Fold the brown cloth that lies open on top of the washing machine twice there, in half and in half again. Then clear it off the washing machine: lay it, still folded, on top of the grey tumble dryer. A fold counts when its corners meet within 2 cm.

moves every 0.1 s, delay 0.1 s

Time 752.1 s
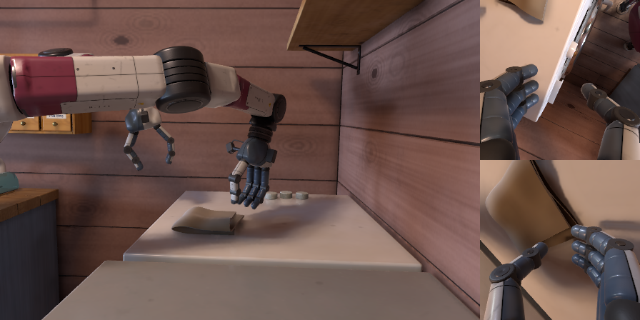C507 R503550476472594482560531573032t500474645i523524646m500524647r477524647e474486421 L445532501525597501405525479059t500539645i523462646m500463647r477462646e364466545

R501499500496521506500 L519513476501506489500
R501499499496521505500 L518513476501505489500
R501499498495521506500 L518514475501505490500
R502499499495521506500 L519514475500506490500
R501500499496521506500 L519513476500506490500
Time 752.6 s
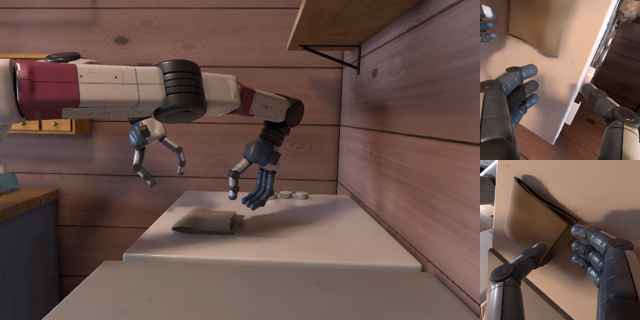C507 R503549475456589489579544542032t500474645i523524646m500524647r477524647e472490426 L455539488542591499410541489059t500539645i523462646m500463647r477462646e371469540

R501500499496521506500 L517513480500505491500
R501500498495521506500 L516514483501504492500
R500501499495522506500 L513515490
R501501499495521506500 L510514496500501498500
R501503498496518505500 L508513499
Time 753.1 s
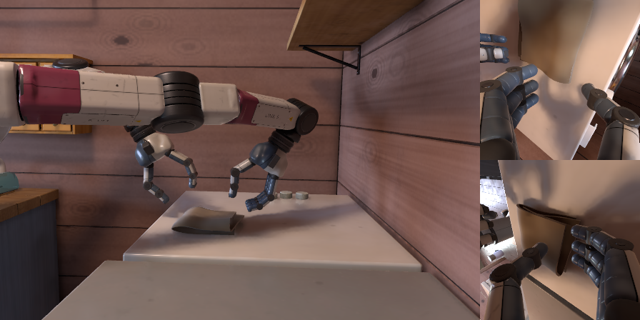C507 R504549475445583501583555505032t500474645i523524646m500524647r477524647e470495429 L464546479552585496415552495059t500539645i523462646m500463647r477462646e378475535

R499506500497515504500 L507513500
R499508499498509502500 L508513499
R499510499 L508512499
R498511500 L506512500
R499510500 L506511500
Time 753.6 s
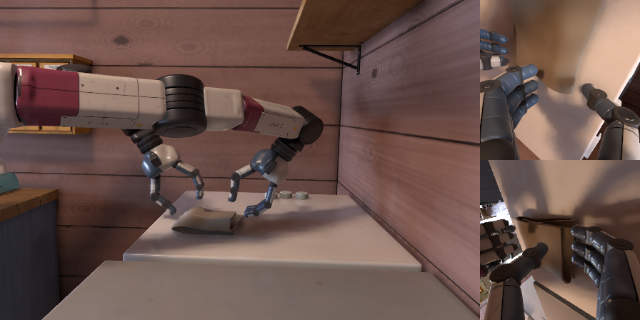C507 R503553475442581507580559488032t500474645i523524646m500524647r477524647e473497425 L468553479553585496415553495059t500539645i523462646m500463647r477462646e381479532

R500507499 L505508499
R500505500 L503504500
hold
L500501500t500501500
hold
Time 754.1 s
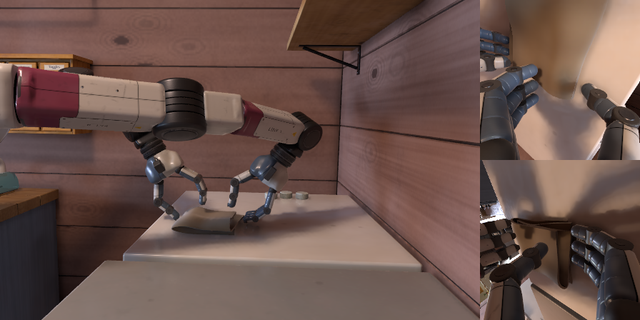C507 R503556475442581508580559489032t500474645i523524646m500524647r477524647e473499424 L469556479553585496415552495058t500539645i523462646m500463647r477462646e382481531

hold
L501501500
R499500500 L502501500t500502500
L504501500
L505501499
L506501499
R499500501 L506501500
L506501500
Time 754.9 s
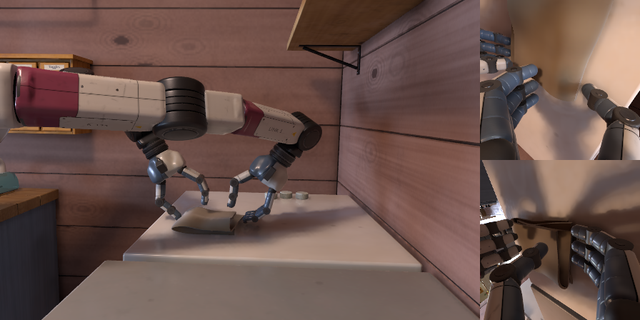C507 R503556475442581508580559489032t500474645i523524646m500524647r477524647e473498423 L471556479552585496415552495059t500539645i523462646m500463647r477462646e383482530

R499500500 L506501500t500502501
R499500500 L506501500
L506501499
R500500500 L505502500
L504502500
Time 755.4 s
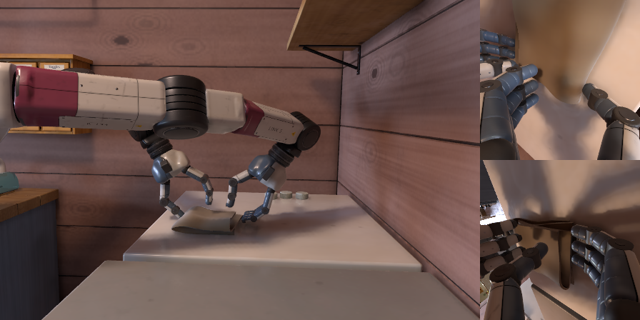C507 R502556475442581507580559489032t500474645i523524646m500524647r477524647e474498422 L473556479552585496415552496060t500540645i523462646m500463647r477462646e384482529

Lt500501500
hold
hold
R500500500 L500500500t500495500i500505500m500505500r500505500
L498499501
L495496501t500495500i500505500m500505500r500505500
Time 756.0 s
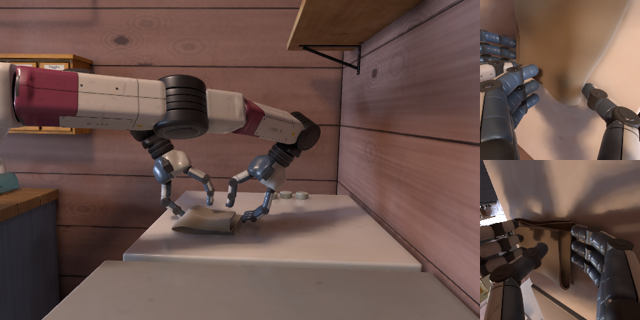C507 R502556475442581507580559489032t500474645i523524646m500524647r477524647e474498422 L474556478552585496415552495056t500539645i523464646m500465647r477464646e385483528

L491493501500500500500t500495500i500504500m500504500r500504500
L488493500500500503500i500501500m500502500r500502500
L486494500500500507500t500490498i500505499m500506499r500505499
L486495500501500512500t500497500i500502500m500502500r500502500
L485496499502500515500t500500501m500499500r500500501
